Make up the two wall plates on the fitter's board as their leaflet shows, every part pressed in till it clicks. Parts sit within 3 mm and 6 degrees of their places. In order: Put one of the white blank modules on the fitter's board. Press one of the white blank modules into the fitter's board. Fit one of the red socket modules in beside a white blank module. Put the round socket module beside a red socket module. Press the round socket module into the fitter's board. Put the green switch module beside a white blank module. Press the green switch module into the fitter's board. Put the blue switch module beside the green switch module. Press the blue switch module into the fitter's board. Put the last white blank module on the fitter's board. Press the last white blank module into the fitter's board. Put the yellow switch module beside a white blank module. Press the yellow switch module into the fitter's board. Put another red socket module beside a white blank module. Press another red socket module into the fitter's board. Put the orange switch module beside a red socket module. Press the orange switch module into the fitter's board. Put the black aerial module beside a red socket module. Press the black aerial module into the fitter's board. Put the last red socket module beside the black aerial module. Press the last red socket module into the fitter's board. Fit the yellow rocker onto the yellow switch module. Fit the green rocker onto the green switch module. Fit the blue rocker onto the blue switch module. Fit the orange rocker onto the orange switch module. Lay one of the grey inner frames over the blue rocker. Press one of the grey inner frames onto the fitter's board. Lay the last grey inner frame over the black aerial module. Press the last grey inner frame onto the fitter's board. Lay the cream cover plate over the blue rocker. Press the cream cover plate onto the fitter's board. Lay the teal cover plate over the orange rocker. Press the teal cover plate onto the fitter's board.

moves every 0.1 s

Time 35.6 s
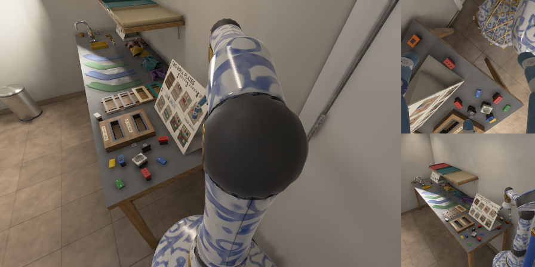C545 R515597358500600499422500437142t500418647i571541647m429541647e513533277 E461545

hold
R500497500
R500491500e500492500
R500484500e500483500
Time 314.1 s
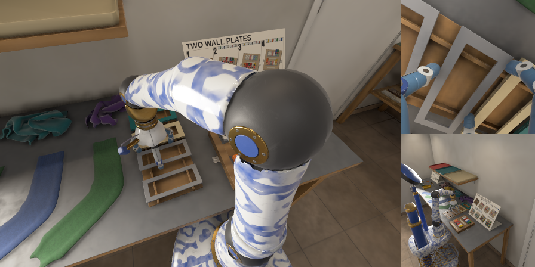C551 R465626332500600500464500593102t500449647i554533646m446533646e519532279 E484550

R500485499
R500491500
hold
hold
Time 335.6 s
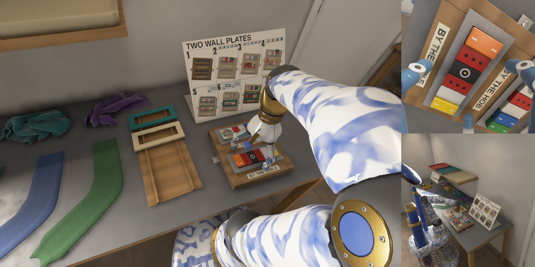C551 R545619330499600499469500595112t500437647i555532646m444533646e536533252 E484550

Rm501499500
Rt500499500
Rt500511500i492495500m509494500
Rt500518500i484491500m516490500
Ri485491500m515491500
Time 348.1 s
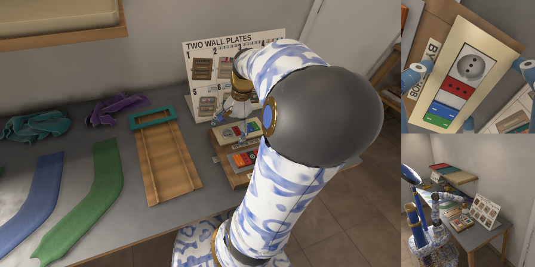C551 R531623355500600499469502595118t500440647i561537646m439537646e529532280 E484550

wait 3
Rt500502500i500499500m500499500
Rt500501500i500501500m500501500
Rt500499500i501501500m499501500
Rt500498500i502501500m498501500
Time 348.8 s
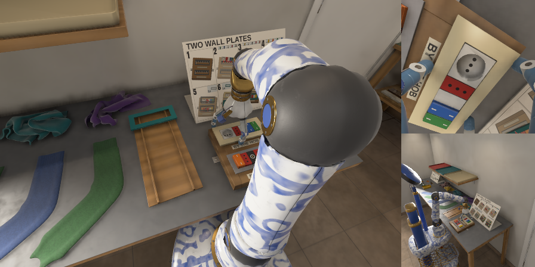C551 R531623355500600498469502595120t500439647i561538646m439538646e529532280 E484550

Rt500497500i503501500m497501500
hold
Rt500494500i501499500m499499500
Rt500493499i499498500m501498500
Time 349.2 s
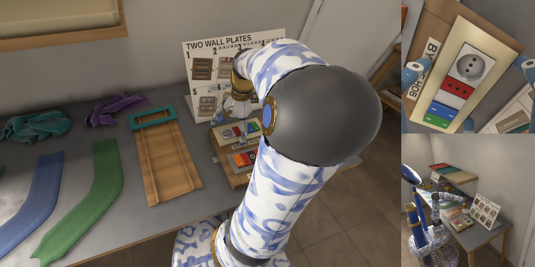C551 R531623355500600498469502595127t500434647i564538646m436538646e529532280 E484550

hold
Rt500496499
R500498500501500500500t500498500
R500494500m500499501
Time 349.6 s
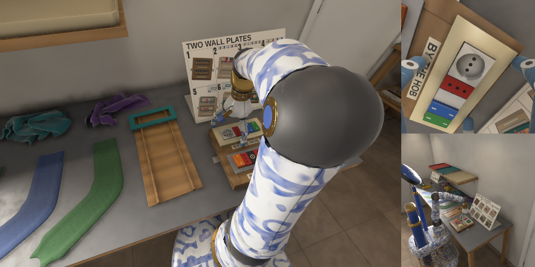C551 R531623355500600499469501595128t500429646i562537646m437537646e529532279 E484550

R500491500
R500490500
R505493501501500500500
R514497505i500499500
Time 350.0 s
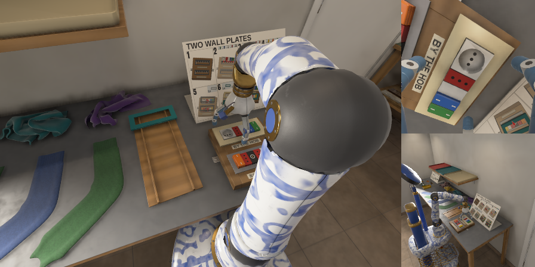C551 R533619356500600500469500595128t500429647i562537646m437536647e529532278 E484550

R516499506
hold
R502500500
hold
Rt500499500
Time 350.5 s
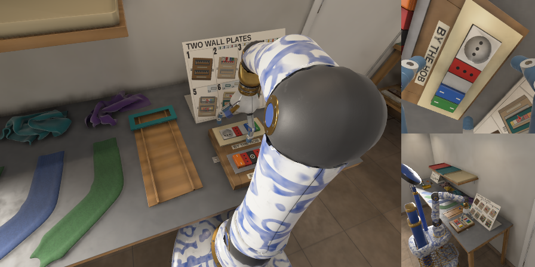C551 R536619357500600500469500595128t500428647i563536646m437536647e529532279 E484550

Rt500514502i486492502m513493502
Rt500515502i485492502m514492502
Rt500514501i486492501m513493501
Rt500509499i490495499m509495499
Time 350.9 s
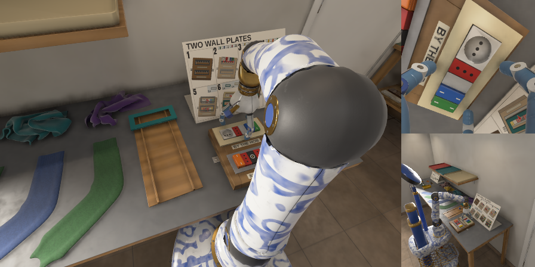C551 R536619357500600500469500595096t500444648i548528648m451529648e529532279 E484550

Rt500507499i493496499m507496499
Rt500507498m506496498
Rt500504499
hold
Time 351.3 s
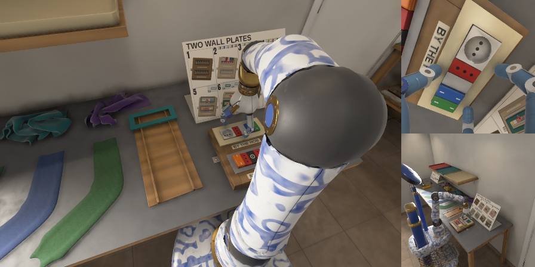C551 R536619357500600500469500595081t500451647i543525647m458524646e529532279 E484550

hold
hold
R500504500
R500507500
R500506500
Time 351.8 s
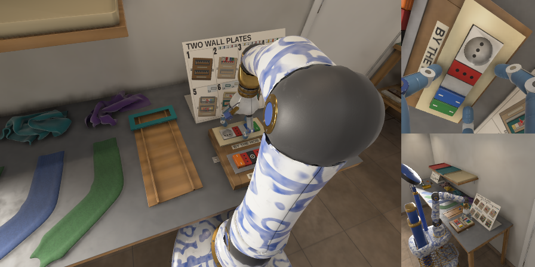C551 R536621357500600500469500595081t500451647i542525647m458524646e529532280 E484550

R500504500500500501500
R500504500i499499499
R500505500
Rm500501501
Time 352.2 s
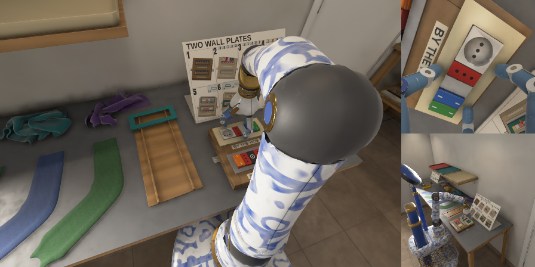C550 R536621357500600500469500595081t500451646i542525646m458524646e529532281 E484550

Ri499498500
Rm499501502
R500505500500500500500t500500501i499498501
hold
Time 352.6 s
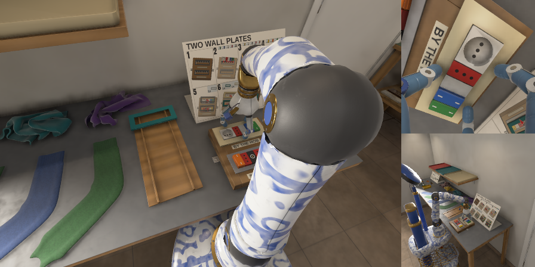C550 R536621357500600501469500595081t500451647i542524646m458524647e529532281 E484550

R500504500
R500498500i500501501m499501500
R500491500t500500499m499501499
R500486500t500500499i500501500
R500486499
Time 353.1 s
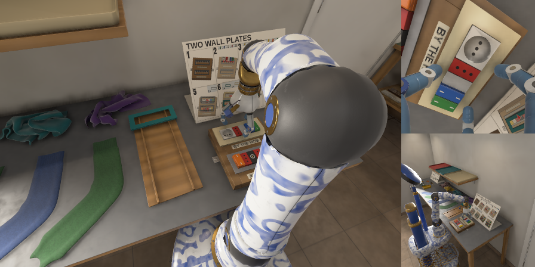C551 R536618357500600500469500595081t500451646i542525647m458524646e529532279 E484550

R500492500
R500497500
hold
hold
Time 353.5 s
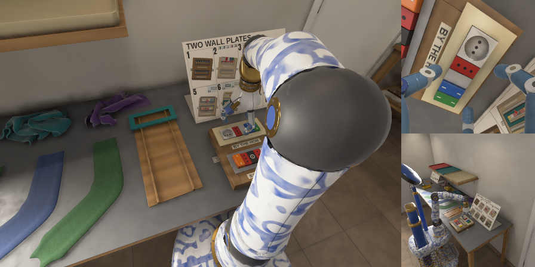C551 R536616357500600500469500595081t500451646i542525647m457525646e529532278 E484550

R489499500498500499500t500494500i505503499m496503500
R476498501495500498500t500489500i510505499m491505500
R464497502493500498500t500484501i514508500m486508501
R456495502493499498500t500484500i515508500m485508500
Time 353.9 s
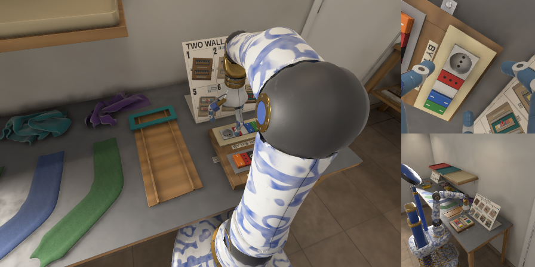C551 R524615357503600493469508595107t500438647i553531647m447531647e528532282 E484550

R452495501493499498500
R451496502492500498500
R451497503492499498500
R450499504492499498500
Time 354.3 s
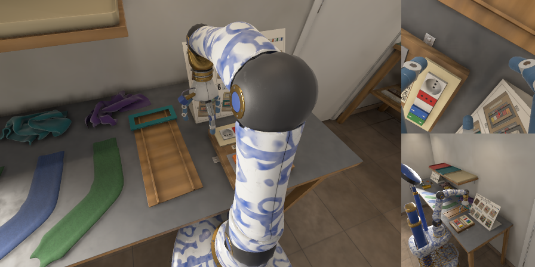C551 R502613358507598481468520593123t500430646i560535647m439535646e522535292 E484550

R450501505492499498500
R451502508493499498500e474516531
R451504511494499499500
R452506514496500500500
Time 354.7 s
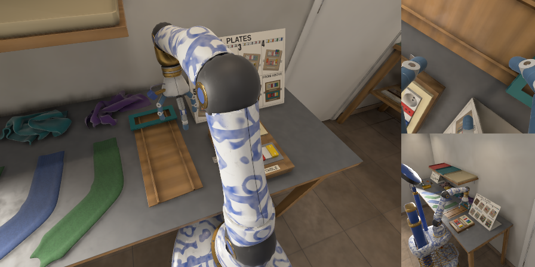C551 R481614362511595471468531590123t500430646i561535646m439535646e511542306 E484550

R455509519498500501500
R457510522499499501500
R459512524501499501500
R460512525504499502500
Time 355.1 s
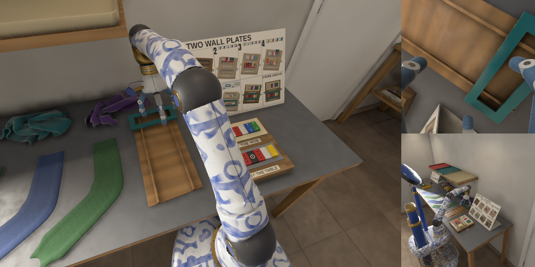C551 R462618371511595471467531589123t500430646i561535646m439535646e499555319 E484550

R464510523509499504500
R468508519514500506500
R475505514516500507500
R482502509515499506500
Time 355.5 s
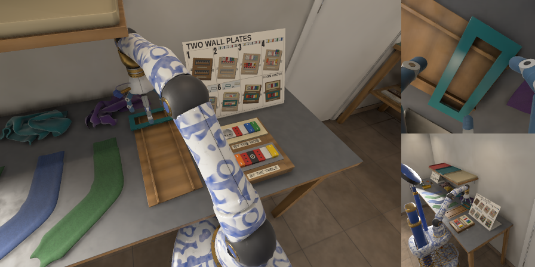C551 R448622379504599489465512593123t500430646i561535646m439535646e493559320 E484550

R489501506512499505500
R493500504509500504500
hold
R499499501502500501500
